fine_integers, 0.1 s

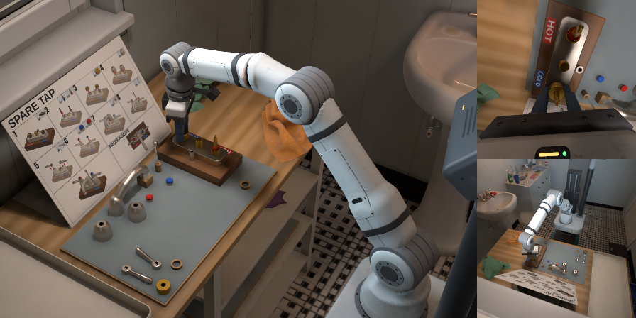R 705 -91 86, 0 0 -100, -37 93 0, 30. Base. Camera -123 968 1215, 39 -63 -67, -84 -54 1
70456,-9140,8597,-5837,30838,40,3042,0,0,0

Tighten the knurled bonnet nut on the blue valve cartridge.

70474,-9138,8666,-1214,31361,33,4542,25,0,0
